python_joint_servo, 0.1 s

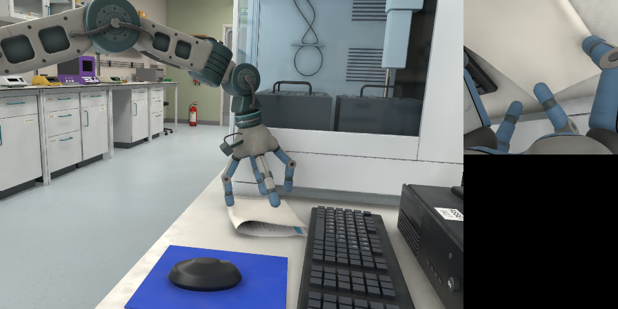R joints 33 -28 63 52 9 51 -75, 781 -169 802, 23 -12 -97, 45 89 0, 106, tips 0 -125 136, 83 0 157, 0 -1 150, -55 0 158. Torso joints 545. Camera 235 -830 1065, 55 81 -20, 83 -56 4
arm.servo_j([0.568, -0.496, 1.101, 0.909, 0.156, 0.886, -1.306])
arm.gripper.move(0.106)
arm.move_thumb(0.000, -0.125, 0.136)
arm.move_index(0.083, 0.000, 0.157)
arm.move_middle(0.000, -0.001, 0.150)
arm.move_ring(-0.055, 0.000, 0.158)
torso.move(0.545)

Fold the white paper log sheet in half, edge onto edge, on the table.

arm.servo_j([0.567, -0.493, 1.117, 0.909, 0.151, 0.867, -1.303])
arm.move_thumb(0.000, -0.126, 0.136)
